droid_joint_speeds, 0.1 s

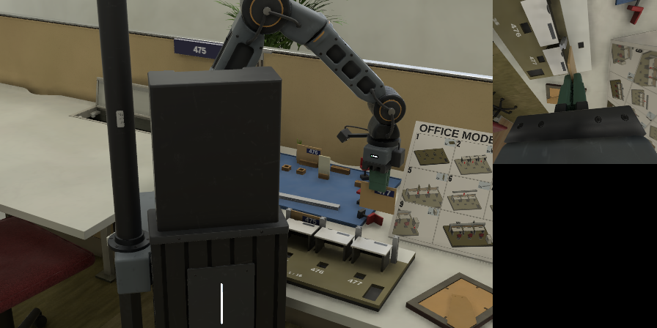R joints 97 18 117 1 46 33, 15 -392 191, 1 0 -100, 76 -65 0, 2. Torso joints 489. Base. Camera -1267 136 812, 91 -16 -39, -17 -99 0

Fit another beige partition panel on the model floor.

[0.19, 0.19, 0.06, 0.00, -0.24, -0.19, 1.00, 0.000, 0.000, 0.000, 0.00]
